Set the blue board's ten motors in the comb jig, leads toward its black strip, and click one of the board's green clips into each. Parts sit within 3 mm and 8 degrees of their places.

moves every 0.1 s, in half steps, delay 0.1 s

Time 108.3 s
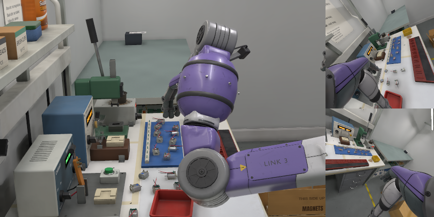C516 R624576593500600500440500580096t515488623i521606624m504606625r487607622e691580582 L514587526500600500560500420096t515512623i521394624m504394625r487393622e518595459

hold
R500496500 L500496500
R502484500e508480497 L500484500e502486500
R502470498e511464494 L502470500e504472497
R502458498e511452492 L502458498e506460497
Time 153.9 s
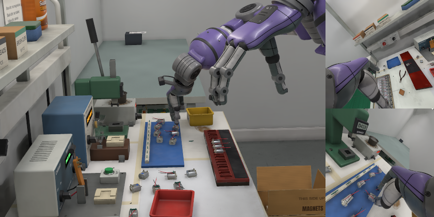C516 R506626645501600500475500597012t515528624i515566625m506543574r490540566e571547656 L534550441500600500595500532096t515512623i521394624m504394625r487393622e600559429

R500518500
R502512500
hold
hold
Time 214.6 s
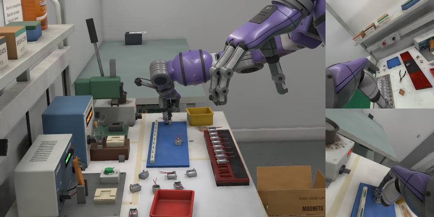C516 R500636678500600500535500594007t515531624i516562626m507544568r490540560e565575644 L533550441500600500595500532096t515512623i521394624m504394625r487393622e600559429

R500494500
R500486500m500500497r500501498
R500478500
R503464493500494500500m500500497r500501499
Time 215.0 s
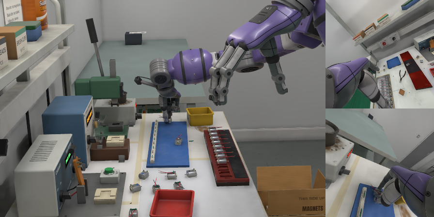C516 R500634678500600500535500594007t515531625i516562626m507544565r490541557e566574645 L533550441500600500595500532096t515512623i521394624m504394625r487393622e600559429

R507448481500482500500
R511442459500462502500e548430556
R519452436500440502500e551370568
R528468414500424502500
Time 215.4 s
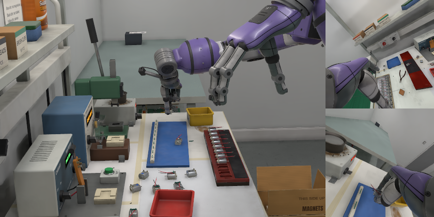C516 R502624672499600501517499599007t515531625i516562626m507544563r490542556e571567651 L533550441500600500595500532096t515512623i521394624m504394625r487393622e600559429

R531486401498416500500e501302516
R534498393496412499500e486328488
R537502398495412497500
R539504400496410499500
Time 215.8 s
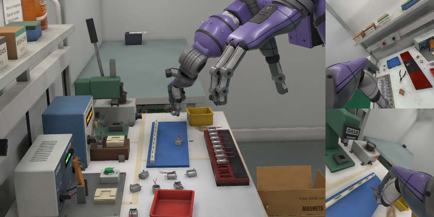C516 R508622652497600501459498591007t515531625i516562626m507544563r490542556e574531657 L533550441500600500595500532096t515512623i521394624m504394625r487393622e600559429

R537500398496408501500
R535500396496408499500
R534500394496406499500t502512496m500501500r500501499
R535500396496406501500
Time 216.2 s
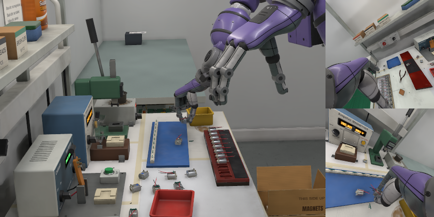C516 R516622631498600498412499547007t515531625i516562626m507544563r490542556e575518654 L534550441500600500595500532096t515512623i521394624m504394625r487393622e600559429

R533500399496408501500
R531500399496410499500
R533500397496408499500e489498494
R531500397496408499500e478502490
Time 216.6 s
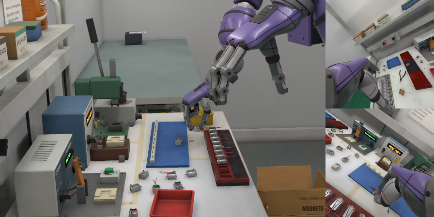C516 R524622608501600496403500477008t516531624i516563626m507545563r490543555e575516654 L534550441500600500595500532096t515512623i521394624m504394625r487393622e600559429

R532500395496406499500e465504484
R532500395496406499500e448504472
R531500397498406498500
R531502397498408498500
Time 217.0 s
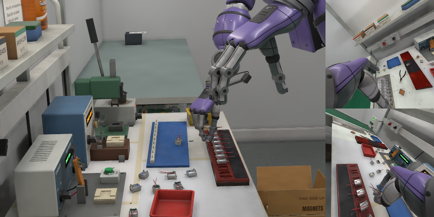C516 R530622590504600496431500428008t516531624i516563626m507545563r490543555e569516650 L534550441500600500595500532096t515512623i521394624m504394625r487393622e600559429

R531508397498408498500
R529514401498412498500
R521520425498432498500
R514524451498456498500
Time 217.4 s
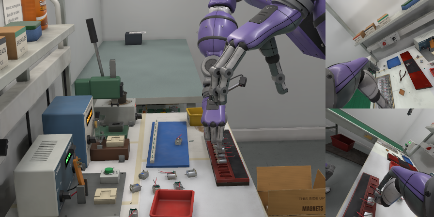C516 R537624570507600500487501401008t516531624i516563626m507545563r490543555e551516637 L533550441500600500595500532096t515512623i521394624m504394625r487393622e600559429

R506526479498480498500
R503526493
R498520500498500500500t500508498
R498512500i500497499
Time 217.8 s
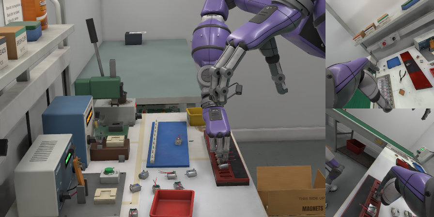C516 R538630565508600500500500400000t517541621i517553623m507545563r490543555e544522631 L534550441500600500595500532096t515512623i521394624m504394625r487393622e600559429

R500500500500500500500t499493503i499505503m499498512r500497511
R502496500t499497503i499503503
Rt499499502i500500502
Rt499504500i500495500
